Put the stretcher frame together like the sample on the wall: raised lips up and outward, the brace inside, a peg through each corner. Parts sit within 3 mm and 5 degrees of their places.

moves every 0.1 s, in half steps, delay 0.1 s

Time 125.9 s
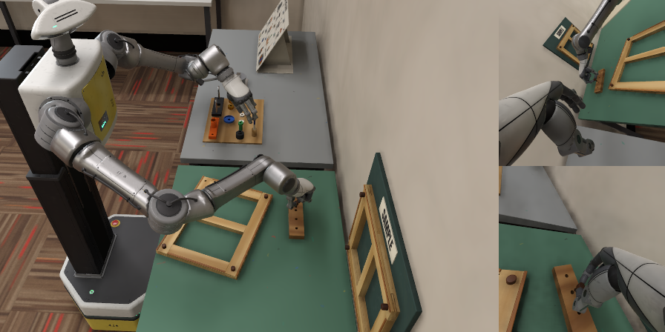C543 R540767490499600500578500563002t518538622i519564624m507548570r489545563e443713432 L496728562530595506441514580063t512489634i526409636m507410635r489457571e437729647

R417484536500494500500
R399494546500492500500
R392500547501492502500
R392500547501494502500
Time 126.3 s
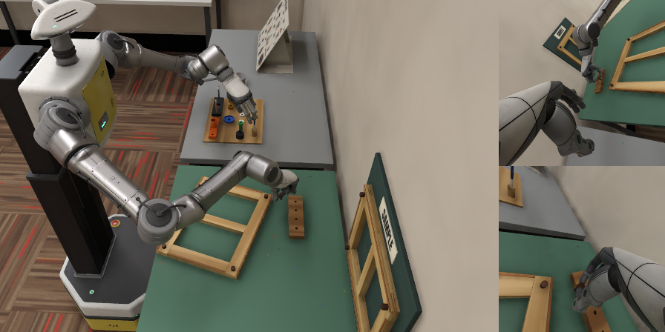C543 R526765496501600500575500566002t518538622i519564624m507548570r489545563e437716426 L496728562530595506441514580063t512489634i526409636m507410635r489457571e437729647

R395500548501494502500
R394500549501492502500
R394500549499492503500
R394500549499492503500e480520491
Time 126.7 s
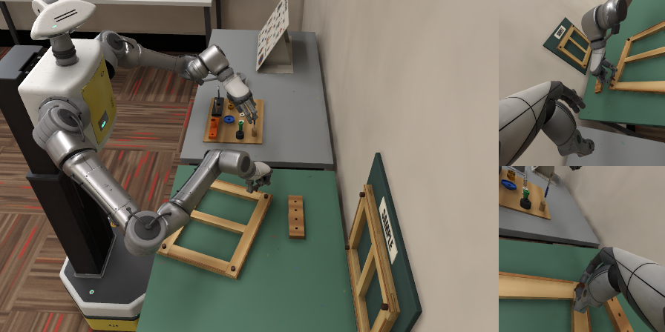C543 R504765506501600500572499569002t518538622i519564624m507548570r489545563e429721420 L496728562530595506441514580063t512489634i526409636m507410635r489457571e437729647

R394500549501492502500e481520496
R392502547501492502500
R394498549501492502500
R394502549499492503500
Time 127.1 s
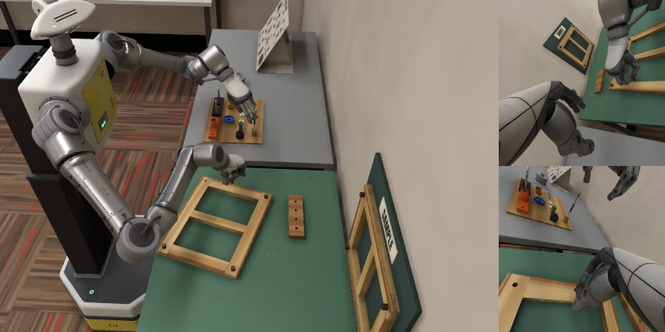C543 R483765515501600500568499573002t518538622i519564624m507548570r489545563e424726419 L496728562530595506441514580063t512489634i526409636m507410635r489457571e437729647

R396502549499494503500
R416514539498494501500
R448530523
R478532509
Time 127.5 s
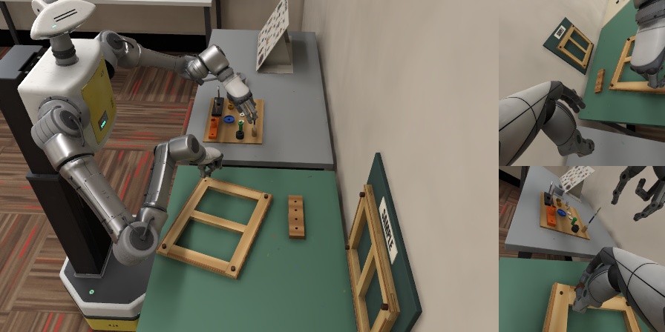C543 R461767525501600500565500576002t518538622i519564624m507548570r489545563e420736423 L496728562530595506441514580063t512489634i526409636m507410635r489457571e437729647

R492518503
hold
hold
hold
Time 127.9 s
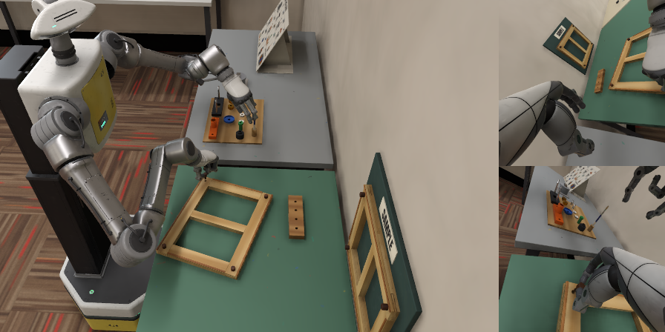C543 R460770525500600500565500576002t518538622i519564624m507548570r489545563e419737423 L496728562530595506441514580063t512489634i526409636m507410635r489457571e437729647

R497504499
R497510499
R497508499
hold
R497500499
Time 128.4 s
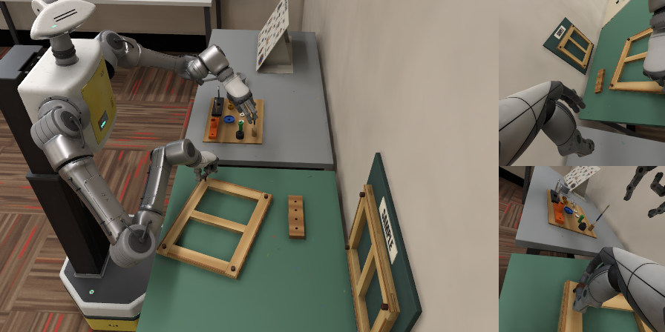C543 R460772525500600500565500576002t518538622i519564624m507548570r489545563e418738423 L496728562530595506441514580063t512489634i526409636m507410635r489457571e437729647

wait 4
R497498499
hold
hold
R499502498501500502500
R499504498500500504500
R500506500500500504500
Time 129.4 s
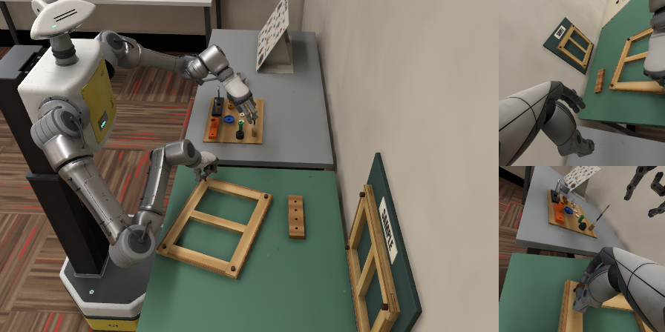C543 R459772525500600500565500576002t518538622i519564624m507548570r489545563e418738423 L496728562530595506441514580063t512489634i526409636m507410635r489457571e437729647

R498506501
hold
R497502499
hold
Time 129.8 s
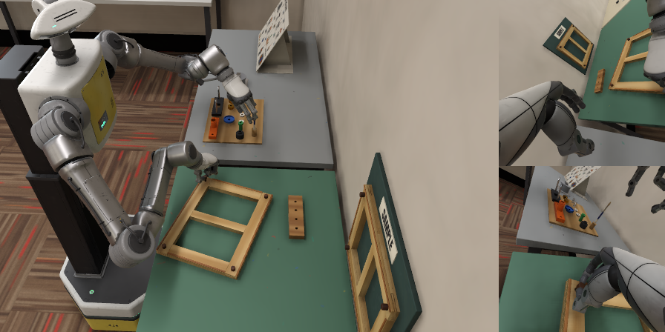C543 R460773525498600500565502576002t518538622i519564624m507548570r489545563e418738423 L496728562530595506441514580063t512489634i526409636m507410635r489457571e437729647

hold
hold
R498504501
R498510501
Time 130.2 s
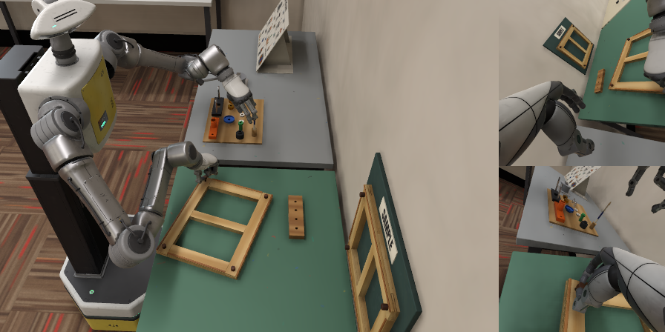C543 R460774525498600500565502576002t518538622i519564624m507548570r489545563e418738423 L496728562530595506441514580063t512489634i526409636m507410635r489457571e437729647

R498514501
R497514499
R497508499
hold
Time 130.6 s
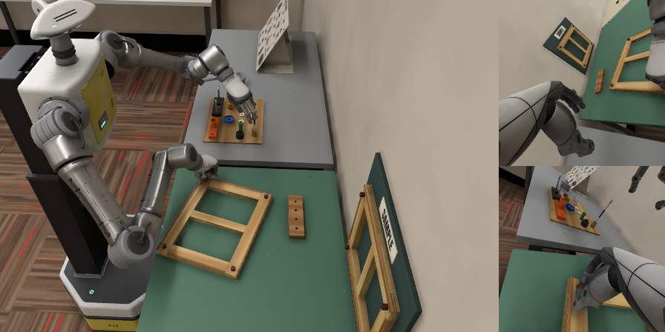C543 R460776525497600500565502576002t518538622i519564624m507548570r489545563e417739423 L496728562530595506441514580063t512489634i526409636m507410635r489457571e437729647

hold
Rt500502499i500498499
Rt500501500i500499500
Rt500499500i500501500
Rt500499500
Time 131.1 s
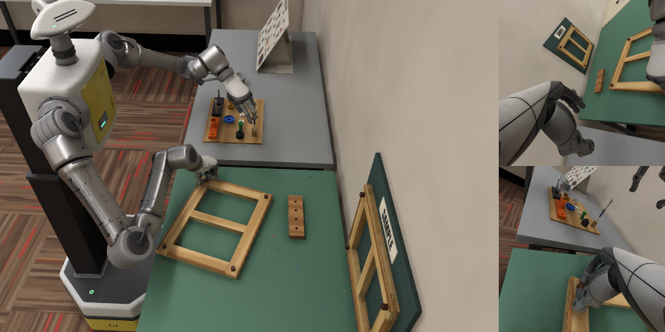C543 R459777525498600500565501576003t517537622i519564624m507548570r489545563e416740423 L496728562530595506441514580063t512489634i526409636m507410635r489457571e437729647

Rt500499500i500501500
Rt500499500i500502500
Rt500497500i500504500
Ri500504500
Ri500504500
Ri499502500
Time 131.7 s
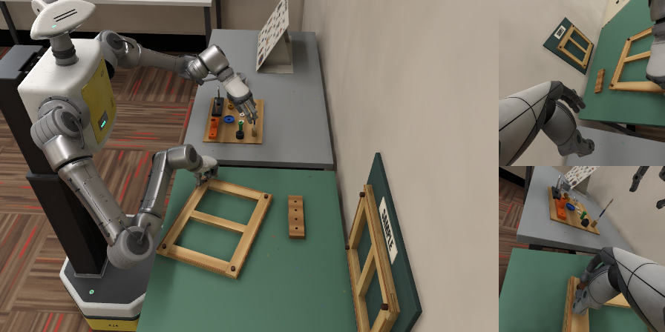C543 R459777525497600500565502576009t517534622i519569623m507548570r489545563e416740423 L496728562530595506441514580063t512489634i526409636m507410635r489457571e437729647

hold
R500498500
R500482500
R500456500i500499500
R509434492498500497500m500499505r500499504
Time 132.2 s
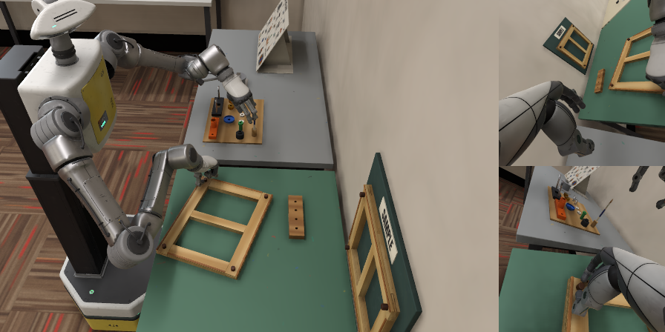C543 R460776525497600500565502576009t517533622i518570623m507548570r489545563e417739423 L496728562530595506441514580063t512489634i526409636m507410635r489457571e437729647

R528424480497500492500m500500507r500499506
R548426464496502486500m500500507r500499506
R564438455495502482500m500500505r500499505
R570448450494502480500
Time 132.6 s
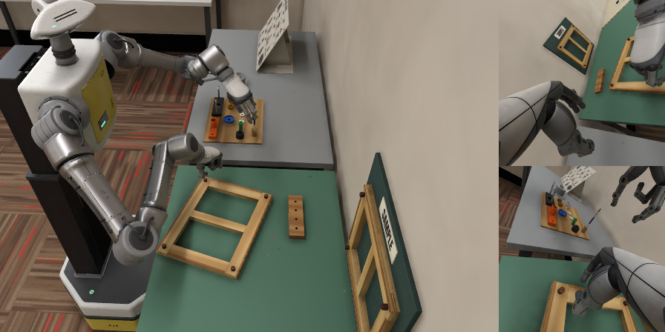C543 R467760520505600498565498576008t517533622i518569623m507547577r489544569e423728419 L496728562530595506441514580063t512489634i526409636m507410635r489457571e437729647

R572452449495502477500m500500502r500500502
R574452448495504477500
R572452449495504477500
R564456455494502480500
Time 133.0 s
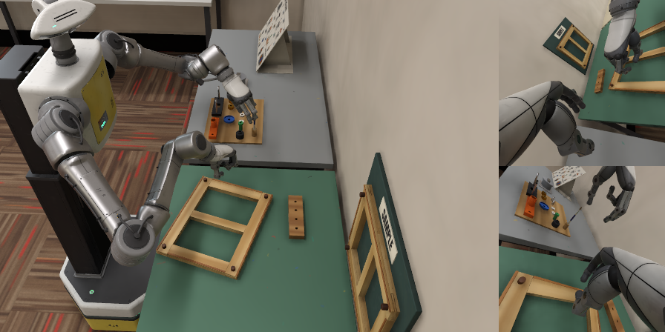C543 R484750510520598494566491575008t517533622i518569623m507547579r489543571e423720413 L496728562530595506441514580063t512489634i526409636m507410635r489457571e437729647

R552464462496502483500m500500501
R536476475497502488500
R514488489e502488496
hold
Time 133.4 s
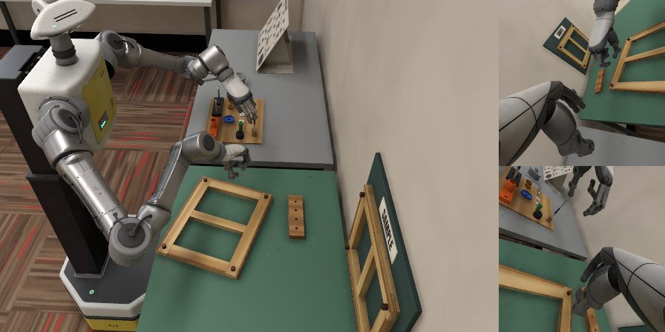C543 R493744503529595492566487574008t517533622i518569623m507547580r489543571e423717411 L496728562530595506441514580063t512489634i526409636m507410635r489457571e437729647

hold
hold
hold
hold
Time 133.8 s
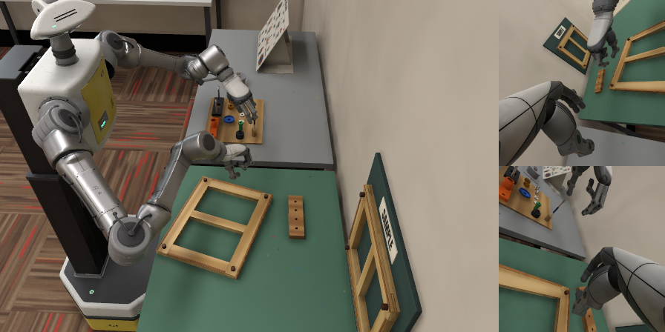C543 R494744503530595492565486574008t517533622i518569623m507547580r489543571e423715411 L496728562530595506441514580063t512489634i526409636m507410635r489457571e437729647

hold
hold
hold
hold
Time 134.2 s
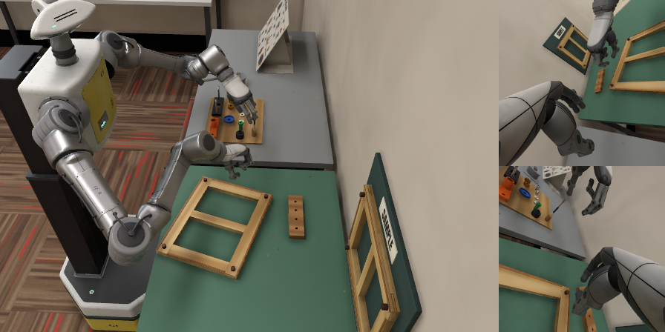C543 R494744503530595492566486574008t517533622i518569623m507547580r489543571e423716411 L496728562530595506441514580063t512489634i526409636m507410635r489457571e437729647

hold
hold
hold
hold
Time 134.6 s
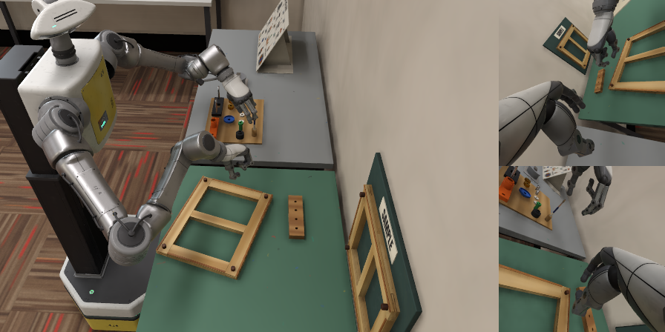C543 R494744503530595492566486574008t517533622i518569623m507547580r489543571e423716411 L496728562530595506441514580063t512489634i526409636m507410635r489457571e437729647

done
